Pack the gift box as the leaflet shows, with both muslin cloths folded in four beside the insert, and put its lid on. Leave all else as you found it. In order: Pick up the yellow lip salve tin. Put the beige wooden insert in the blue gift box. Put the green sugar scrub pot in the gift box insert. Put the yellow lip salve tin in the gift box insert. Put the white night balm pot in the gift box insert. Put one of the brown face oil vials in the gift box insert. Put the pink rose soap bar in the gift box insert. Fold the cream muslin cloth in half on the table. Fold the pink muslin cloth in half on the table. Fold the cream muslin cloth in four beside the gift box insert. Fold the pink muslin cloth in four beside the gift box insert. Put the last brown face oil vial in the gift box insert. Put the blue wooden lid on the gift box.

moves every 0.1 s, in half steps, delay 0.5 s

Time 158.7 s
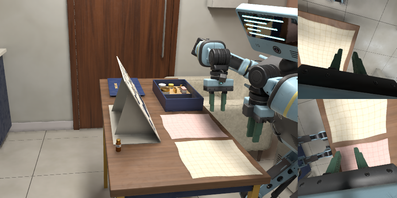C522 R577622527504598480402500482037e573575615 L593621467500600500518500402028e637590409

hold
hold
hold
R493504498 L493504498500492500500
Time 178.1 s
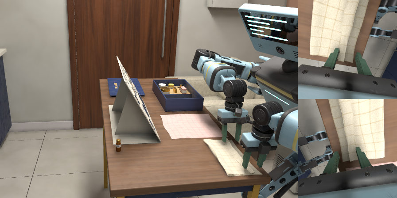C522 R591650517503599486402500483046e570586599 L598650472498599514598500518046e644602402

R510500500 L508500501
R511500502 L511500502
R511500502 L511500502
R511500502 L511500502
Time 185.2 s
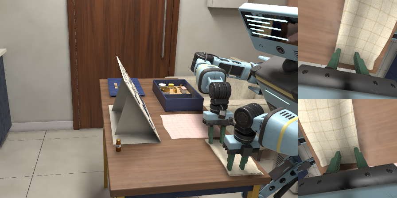C522 R575651515503599486402500483037e569589600 L582651470498599514598500518037e636602406

R500468500e506478501 L498468501
R500488500 L500488500
hold
L500500500
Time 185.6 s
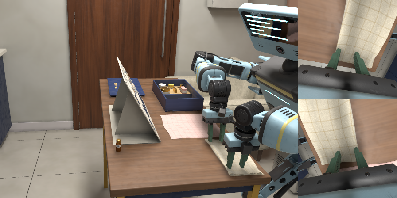C522 R575647516502599486402500483037e570586600 L582648470498599514598500518037e635600406

hold
hold
hold
L500502500
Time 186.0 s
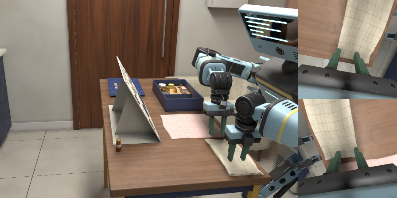C522 R575642516502599486402500483037e571583600 L582642470498599514598500518037e635598406

hold
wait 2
R493496520 L493496520
R485492544 L487492542
R476486565 L479486565e446484535
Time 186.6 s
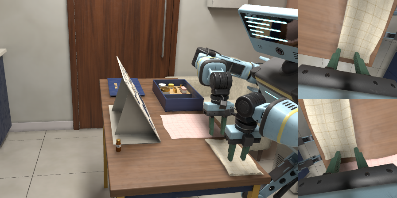C522 R575642516502599486402500483037e571583600 L582642470498599514598500518037e635598406

R472484576 L476484578e439480542
R471484581 L475484581
R472486583 L475486581
R472486580 L474488582
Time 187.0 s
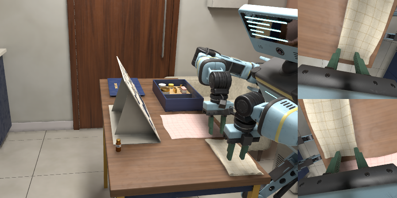C522 R573641522502599486402500483037e570583605 L580641476498599514598500518037e631598409

R474492582e520502575 L472492580
R474498582e524504572 L472496580501500502500
R472500583e527508570 L472500580
R472506583e528514569 L474506579
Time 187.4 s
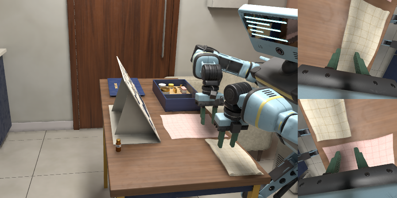C522 R567637539502599486402500483037e572583622 L575638494498599513598500518037e617594420

R472508583 L472506580
R471510581 L474508582
R472510580 L474512579
R475508571 L475508571
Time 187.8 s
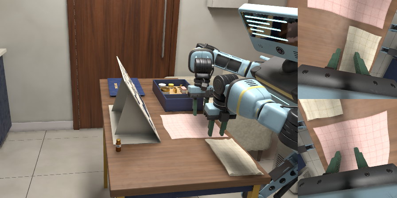C522 R562637555502599486402500483037e578585638 L570637509498599514598500518037e606592434

R480508557 L480506557
R489504533 L489504533
R497500512
hold
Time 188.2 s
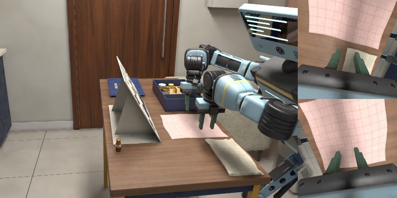C522 R556638573503599486402500483037e584589651 L564639527498599514598500518037e597592450

hold
hold
hold
L500498500
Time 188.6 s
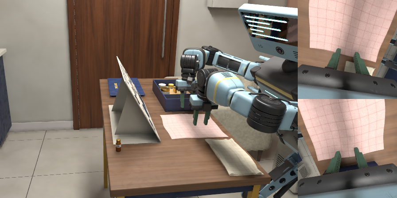C522 R553639581503599486402500483037e588591657 L561640535498599514598500518037e595593458

L499498498
hold
hold
hold
R500518503 L498518504
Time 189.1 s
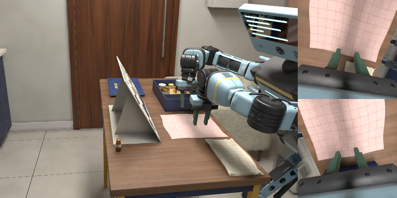C522 R553639581502599486402500483037e588591656 L561640535497599514598500518037e595593457

R499536508e504506505 L496538508
R500546510 L496546508
R500542507 L498544507e498516504
R501536504 L501534504
R501528502 L501526502
